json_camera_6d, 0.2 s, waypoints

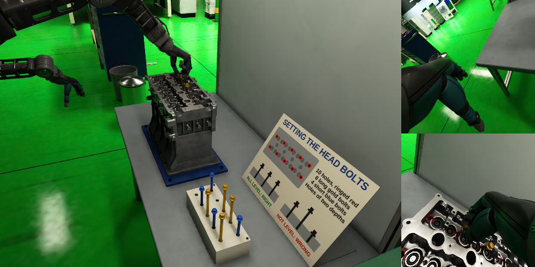R -84 -252 1262, 1 84 54, 93 -21 31, 4, tips 15 36 125, 24 54 126, 7 56 126, -10 43 55. L -596 -162 1405, 0 84 54, -31 51 -80, 96, tips 15 12 123, 21 -106 124, 4 -106 125, -13 -107 122. Camera 782, 0 -84 -54
{"right": {"position": [-0.084, -0.252, 1.262], "rotation": [-0.368, -0.502, 0.782, 0.930, -0.206, 0.305], "gripper": 0.004, "thumb": [0.015, 0.036, 0.125], "index": [0.024, 0.054, 0.126], "middle": [0.007, 0.056, 0.126], "ring": [-0.010, 0.043, 0.055]}, "left": {"position": [-0.596, -0.162, 1.405], "rotation": [0.949, 0.172, -0.263, -0.315, 0.508, -0.802], "gripper": 0.096, "thumb": [0.015, 0.012, 0.123], "index": [0.021, -0.106, 0.124], "middle": [0.004, -0.106, 0.125], "ring": [-0.013, -0.107, 0.122]}}

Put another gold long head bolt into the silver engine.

{"right": {"position": [-0.084, -0.247, 1.266], "rotation": [-0.367, -0.502, 0.783, 0.930, -0.206, 0.304], "gripper": 0.000, "thumb": [0.017, 0.050, 0.120], "index": [0.022, 0.046, 0.123], "middle": [0.005, 0.045, 0.119], "ring": [-0.010, 0.043, 0.055]}, "left": {"position": [-0.596, -0.162, 1.405], "rotation": [0.949, 0.172, -0.264, -0.316, 0.508, -0.801], "gripper": 0.096, "thumb": [0.015, 0.012, 0.123], "index": [0.021, -0.106, 0.124], "middle": [0.004, -0.106, 0.125], "ring": [-0.013, -0.107, 0.122]}}
